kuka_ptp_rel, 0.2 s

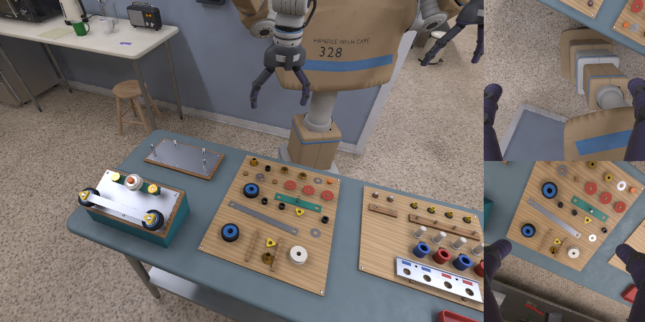R joints 146 32 -126 105 -78 43 62, 359 -290 1290, 0 0 -100, 0 100 0, 109, tips 0 -63 146, 0 62 147. L joints 148 27 -102 114 -84 53 -95, 282 202 1340, 0 0 -100, 0 -100 0, 126, tips 0 75 146, 0 -74 147. Torso joints 669. Base. Camera 915 -450 1653, -70 8 -71, 11 99 0

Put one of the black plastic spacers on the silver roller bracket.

R: PTP_REL {A1 -3.03, A2 1.57, A3 -1.34, A4 3.65, A5 4.42, A6 -4.57, A7 3.74}
R: GRIP(94.2)
R: SET_thumb({thumb_x 0.0, thumb_y 4.4, thumb_z 0.5})
R: SET_index({index_x 0.0, index_y -8.0, index_z 0.6})
L: PTP_REL {A1 -0.11, A2 0.02, A3 -0.03, A4 0.04, A5 0.07, A6 -0.12, A7 0.04}
SET_base({forward -0.2, left -0.3, turn_left -0.01})
